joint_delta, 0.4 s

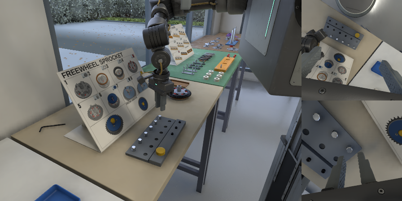R joints 86 21 -115 118 -68 -15 138, 402 -157 949, 0 0 -100, 72 -69 0, 23. L joints 138 6 -87 120 -69 45 -147, 317 18 1345, 0 0 -100, 0 100 0, 110. Torso joints 877. Base. Camera 296 588 1358, 17 -87 -45, -98 -19 0

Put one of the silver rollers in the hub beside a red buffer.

R477487496473509484487500 L500502501502500500501500 B500500500
